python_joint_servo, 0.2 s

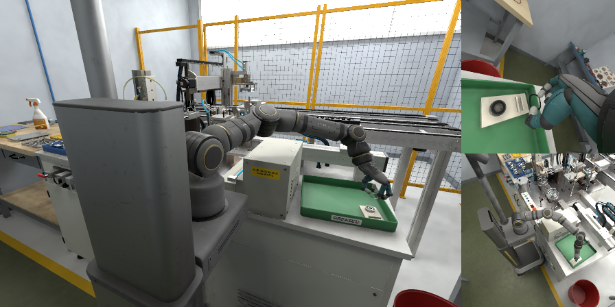R joints 16 76 -64 58 27 62 75, 381 -465 89, 0 0 -100, -64 -77 0, 13, tips 14 21 90, 14 57 92, 5 37 57. Torso joints 595. Base. Camera -389 -298 470, 85 40 -34, 42 -91 0
arm.servo_j([0.284, 1.320, -1.123, 1.018, 0.470, 1.086, 1.303])
arm.gripper.move(0.013)
arm.move_thumb(0.014, 0.021, 0.090)
arm.move_index(0.014, 0.057, 0.092)
arm.move_middle(0.005, 0.037, 0.057)
torso.move(0.595)
base.move(0.000, 0.000, 0.000)

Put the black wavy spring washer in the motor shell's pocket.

arm.servo_j([0.123, 1.191, -1.163, 1.141, 0.450, 1.069, 1.166])
arm.gripper.move(0.010)
arm.move_thumb(0.014, 0.022, 0.090)
arm.move_index(0.015, 0.053, 0.091)
